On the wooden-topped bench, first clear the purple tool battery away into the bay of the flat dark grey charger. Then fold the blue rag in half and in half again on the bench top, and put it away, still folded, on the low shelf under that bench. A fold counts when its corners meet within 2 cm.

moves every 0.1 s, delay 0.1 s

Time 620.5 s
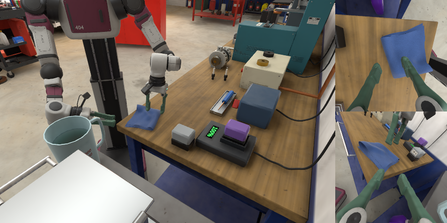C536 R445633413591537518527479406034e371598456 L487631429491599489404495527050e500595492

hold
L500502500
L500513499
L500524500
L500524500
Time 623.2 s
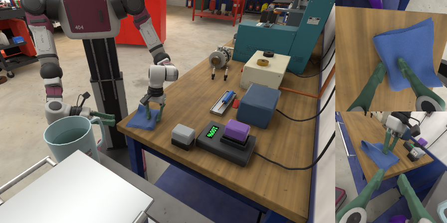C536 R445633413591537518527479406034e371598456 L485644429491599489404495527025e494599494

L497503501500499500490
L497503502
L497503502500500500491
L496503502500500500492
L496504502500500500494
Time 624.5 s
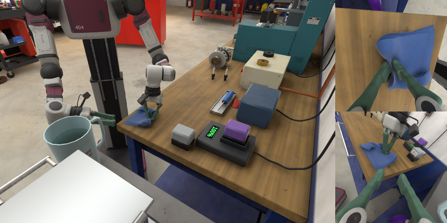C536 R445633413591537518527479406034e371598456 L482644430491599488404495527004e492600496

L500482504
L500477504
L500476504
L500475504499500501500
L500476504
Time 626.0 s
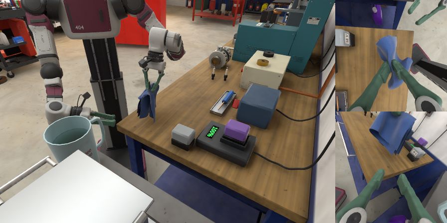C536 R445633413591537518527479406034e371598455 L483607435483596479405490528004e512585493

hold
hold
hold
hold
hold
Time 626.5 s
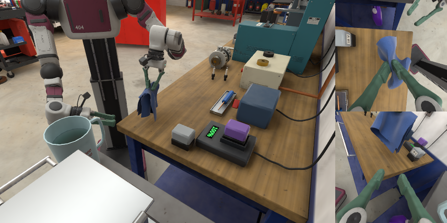C536 R445633413591537518527479406034e371598456 L483607435483596479405490528004e512585493

hold
hold
hold
hold
hold
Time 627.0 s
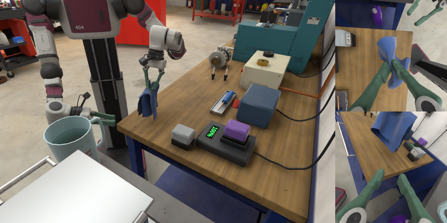C536 R445633413591537518527479406034e371598456 L483607435483596479405490528004e512585493

hold
hold
hold
hold
hold
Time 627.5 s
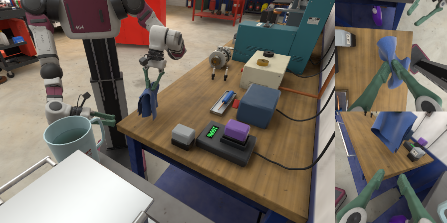C536 R445633413591537518527479406034e371598456 L483607435483596479405490528004e512585493

hold
hold
hold
hold
hold
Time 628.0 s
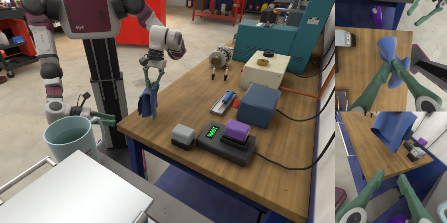C536 R445633413591537518527479406034e371598456 L483607435483596479405490528004e512585493

hold
hold
hold
hold
L487500504499500502500
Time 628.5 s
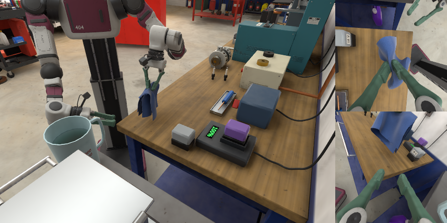C536 R445633413591537518527479406034e371598456 L483607435483596479405490528004e512585493

L474500509497500505500
L470500511496500506500
L471501511497500505500
L479508508
L490515505
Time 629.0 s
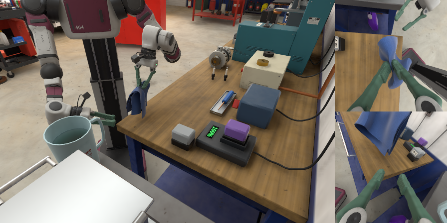C536 R445633413591537518527479406034e371598455 L471608439477594474405484529004e506591496

L501517500501501498500
L510516497503500496500
L515514495504500496500
L517511494504500496500
L519509494503500496500
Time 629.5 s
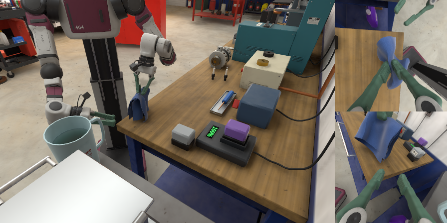C536 R445633413591537518527479406034e371598456 L473616439480595478405487528004e502595498

L520508494503500496500
L519508494503499496500
L518509495503499496500
L517511495503500496500
L517512495503500497500
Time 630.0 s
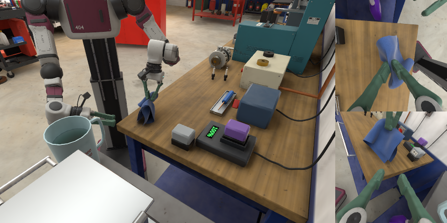C536 R445633413591537518527479406034e371598456 L484622435488598485404492527004e505593496

L516512495502500498500
L516513496502500498500
L516513496
L515514496500500499500
L514514496500500499500
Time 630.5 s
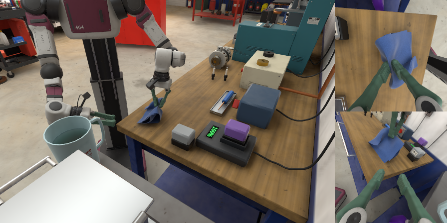C536 R445633413591537518527479406034e371598456 L493629432491599489404494527004e506592496

L514514496
L514513496
L514512497
L514510497
L514508496
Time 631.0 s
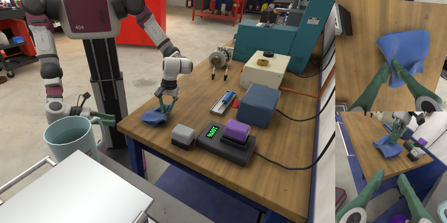C536 R445633413591537518527479406034e371598456 L501637430491599489404494527004e507591495

L513507496
L512506496
L512505496
L512503497
L512503498
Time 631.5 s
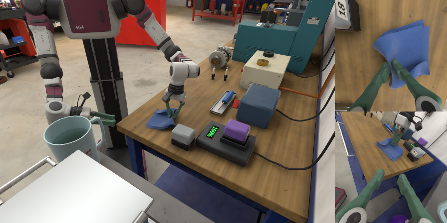C536 R445633413591537518527479406034e371598456 L508641428491599489404494527004e509589494

L511503498
L506501498
hold
hold
L501500500500500500510
L503500499500500500514
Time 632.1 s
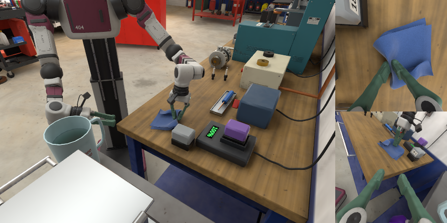C536 R445633413591537518527479406034e371598456 L512641427491599489404495527004e509588493

L504500499
L505500499500500500528
L506500498
L506499498500500500533
L506499498
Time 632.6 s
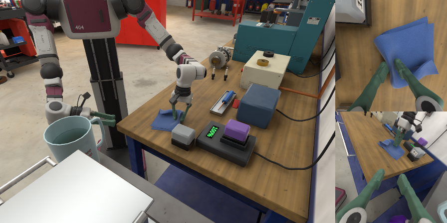C536 R445633413591537518527479406034e371598456 L514642427491599489404494527020e510586492

L506499499
hold
L501498500
L500490500
L498480500
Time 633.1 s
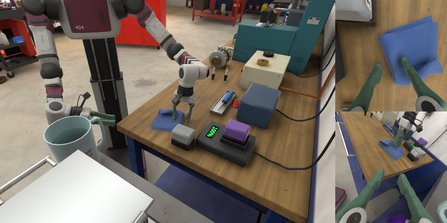C536 R445633413591537518527479406034e371598456 L517640426491599489404494527045e512585491

L492476502
L486477504
L480482506
L477486506
L484492504
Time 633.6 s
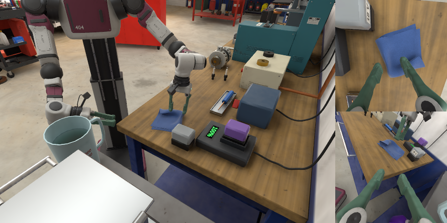C536 R445633413591537518527479406034e371598455 L510629428492599489404495527045e513585493

hold
hold
hold
L489505493500500500460
L477510487500500500460
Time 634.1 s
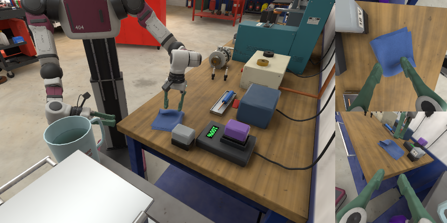C536 R445633413591537518527479406034e371598456 L507628429491599489404495527045e512585493

L474511486500500500460
L476512488
L482516494500500500460
L489518500
L494515506
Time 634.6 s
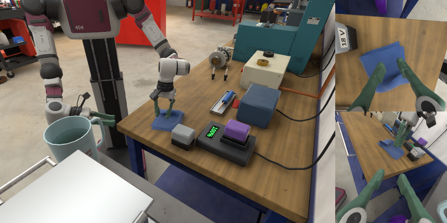C536 R445633412591537518527479406034e371598456 L494636422491599489404494527020e501592488

L496511511
L497506513
L499502514
L500499514
L501498514
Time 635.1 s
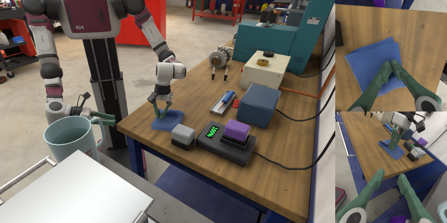C536 R445633413591537518527479406034e371598455 L493640428491599489404495527000e501595493

L501498514
L500498513
L499497513
L499496513
L499496513
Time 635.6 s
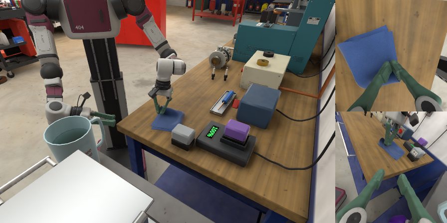C536 R445633413591537518527479406034e371598455 L493639436491599489404495527000e503595501

L499496513
L500494512
L500492510
L500485507
L501478502
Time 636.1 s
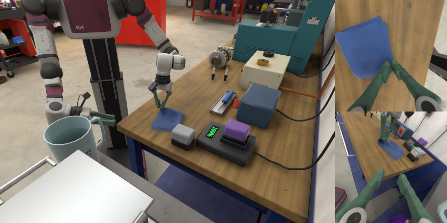C536 R445633413591537518527479406034e371598455 L493635442491599489404495527000e506594506

L500480489
L500485477
L500489472
L499492473
L499495484
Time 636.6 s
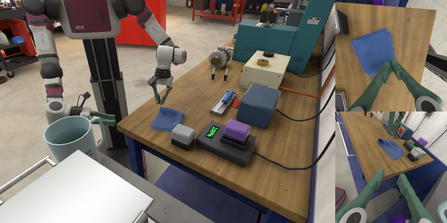C536 R445633413591537518527479406034e371598456 L493626435491599489404494527000e508591497

L500498496
hold
hold
hold
hold
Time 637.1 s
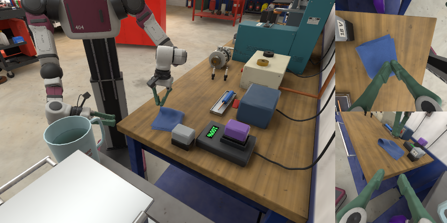C536 R445633413591537518527479406034e371598456 L493625431491599489404494527000e507590493

L496505492493501497514
L493509486487503494500
L491510484484504493500
L490510482482504493500
L490511482482504494500
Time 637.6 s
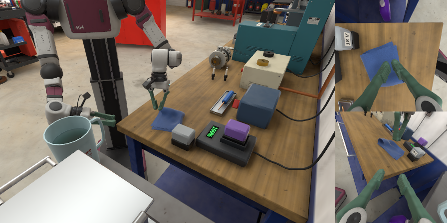C536 R445633413591537518527479406034e371598455 L490628426497596474405506531008e502594496

L492511483484504494500
L495513488489503495500
L497514494494502497500
L498515499497501499500
L500514500
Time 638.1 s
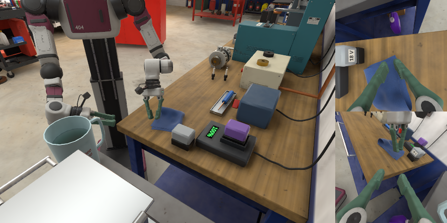C536 R445633413591537518527479406034e371598455 L487635418504587452408522533014e493602503

L500508500
hold
hold
L500503500
L500505500
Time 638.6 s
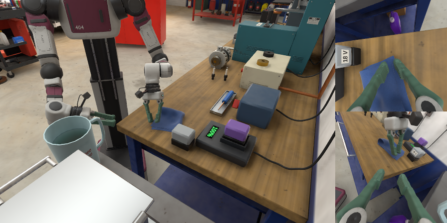C536 R445633413591537518527479406034e371598456 L487639418504587451408523533014e491603504

L500506501
L500505501
L500504500
L500504500
L500502500
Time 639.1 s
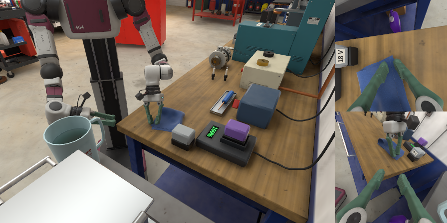C536 R445633413591537518527479406034e371598456 L487642418504587451408523533014e490603505

hold
hold
L500500500500500500493
hold
hold
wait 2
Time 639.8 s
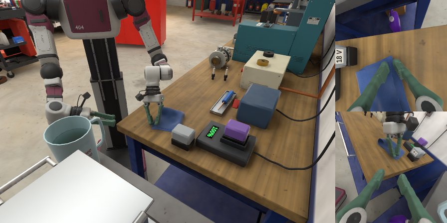C536 R445633413591537518527479406034e371598456 L487642418504587451408523533008e490603505

L500500500500500500497
hold
L500500500500500500507
hold
hold
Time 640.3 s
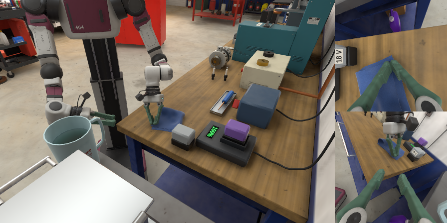C536 R445633413591537518527479406034e371598456 L487642418504587451408523533000e490603505

hold
hold
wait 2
L500497500
L500493500
L500490501
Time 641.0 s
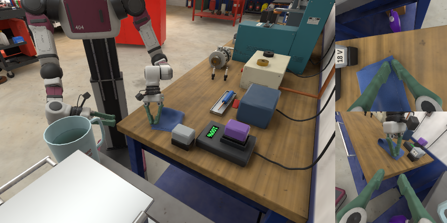C536 R445633413591537518527479406034e371598456 L487641418504587451408523533004e490603505

L500488503
L501485506
L502484509
L503487512
L503490513
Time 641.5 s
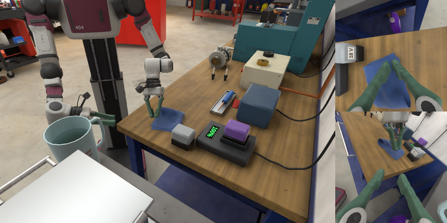C536 R445633413591537518527479406034e371598456 L488633422504587450408523533004e495601507

L502495508
hold
L500500500
hold
L499500499500500500506
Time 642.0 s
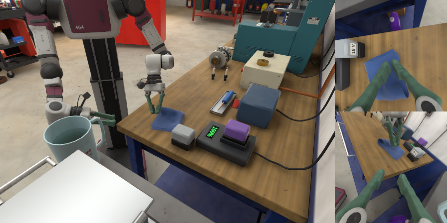C536 R445633413591537518527479406034e371598455 L488632424504587451408523533004e497600509

L497502494501504502500
L496505489501508504500
L495509484
L494513482500502501500
L494514485
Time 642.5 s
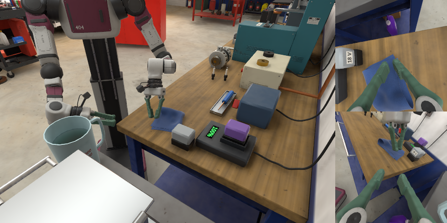C536 R445633413591537518527479406034e371598456 L486635419497587452410519540010e496600505

L496512490
L498510495
L500508499
L500506500
L500506500
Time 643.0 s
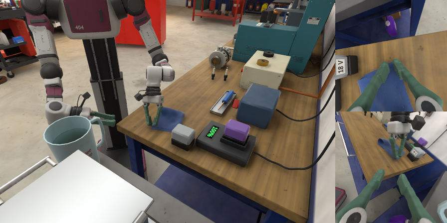C536 R445633413591537518527479406034e371598456 L485641415496587452411519540010e491602501

L500505500
hold
hold
L500501501
L500501500
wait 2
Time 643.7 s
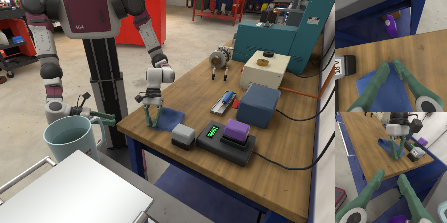C536 R445633413591537518527479406034e371598456 L485643415497587451411519540010e491602501

L500501500
hold
hold
L500502500
hold
hold
L500503500
hold
hold
L500503500501500500496
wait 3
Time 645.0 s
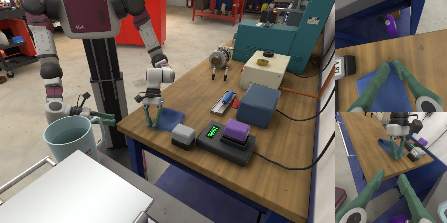C536 R445633413591537518527479406034e371598456 L485643415496588452411519541007e491602501

hold
hold
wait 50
L501498500
L501494500
L501490501
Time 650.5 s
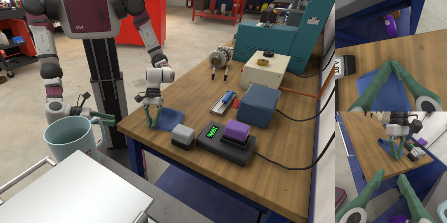C536 R445633413591537518527479406034e371598456 L485642415497588452411519541001e491602501

L501487503
L501485509
L503484515
L504485519
L504488519
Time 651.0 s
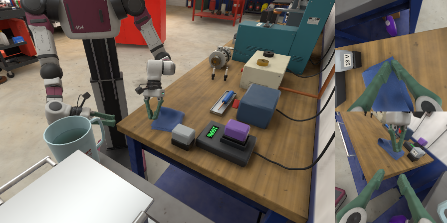C536 R445633413591537518527479406034e371598455 L486634420497588452411519541001e495601504

L503495512
L501499504500500500500
hold
hold
L498501497502509499515
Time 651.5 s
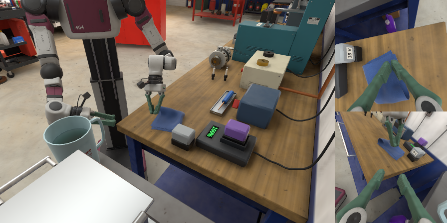C536 R445633413591537518527479406034e371598455 L487632424497588452411519540001e498599508

L496502495505519499500
L496502494506524499500
L496503493507526499500
L495503494507526499500
L495502494506525499500
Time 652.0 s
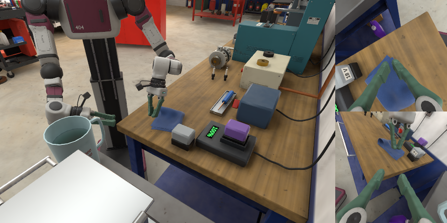C536 R445633413591537518527479406034e371598456 L484634421480592467438514577015e500596497

L495502494506525499500
L496502495507526499500
L496502495507526498500
L496503495506525498500
L497505495505521499500
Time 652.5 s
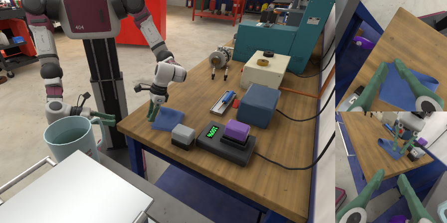C536 R445633413591537518527479406034e371598456 L482635418472596491482504598016e497592482

L498508497504516499500
L499512499502509499500
L500513500
L500509500
hold
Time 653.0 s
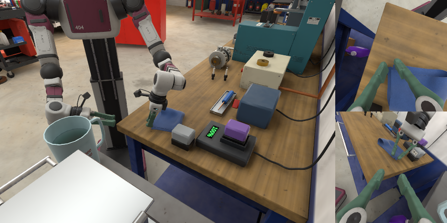C536 R445633413591537518527479406034e371598456 L481641417472596500498500600016e495590477

hold
hold
L500503500
L500505501
L500506501
L500505501
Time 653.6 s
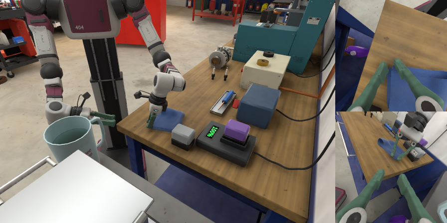C536 R445633413591537518527479406034e371598456 L482642417473596499497500600016e494591477

hold
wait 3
L500501500
L500502500
hold
hold
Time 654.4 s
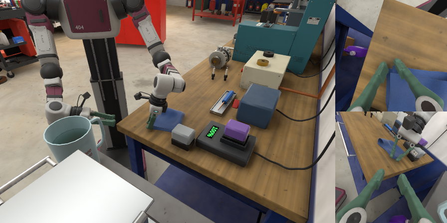C536 R445633413591537518527479406034e371598456 L482644417473596499497500600016e494591478

hold
hold
L500502500
hold
hold
L500503500
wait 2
L500503500500500500492
L500503500500500500492
L500503500500500500492
L500503500500500500493
L500503500501500500497
hold
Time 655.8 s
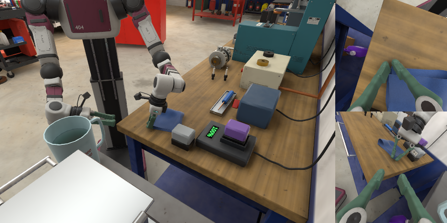C536 R445633413591537518527479406034e371598456 L482644417473596499497500600006e494591477

hold
hold
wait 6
L500499500
L500495501
L498492501
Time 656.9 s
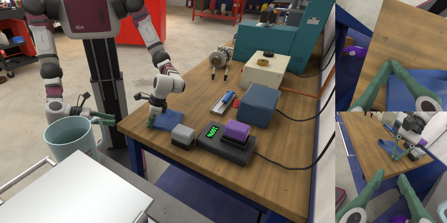C536 R445633413591537518527479406034e371598456 L481644417473596500497500600000e494591477

L496489501500500500506
L497485501
L500485500
hold
L500499500500500501500
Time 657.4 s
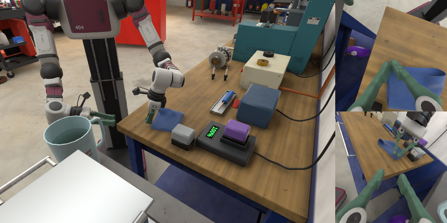C536 R445633413591537518527479406034e371598455 L481637418473596499497500600002e495591477

L500500500
hold
L501497501500498499540
L505490502502492498540
L510486503504484497540
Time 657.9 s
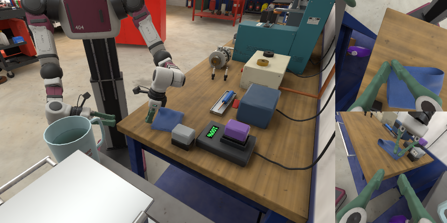C536 R445633413591537518527479406034e371598456 L481636418473596499496500600006e495590478

L516490505506475495540
L520496507507469494540
L522498507507467494540
L521500507506467493539
L521501507505467493500
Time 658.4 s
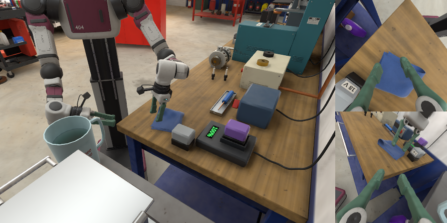C536 R445633413591537518527479406034e371598456 L490632420482598499449492586049e500589480

L521502508504467493500
L521504508503467493500
L519504507502469493500
L516504506502474494500
L511503505501481496500
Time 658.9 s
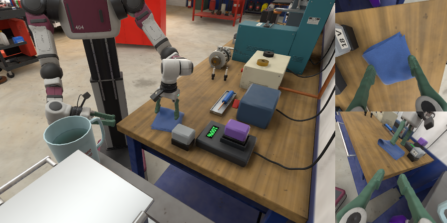C536 R445633413591537518527479406034e371598455 L502634425498600499406498534079e504588485

L505501502500491498500
L501500500500498500500
L500500500
hold
L499503500500500500495
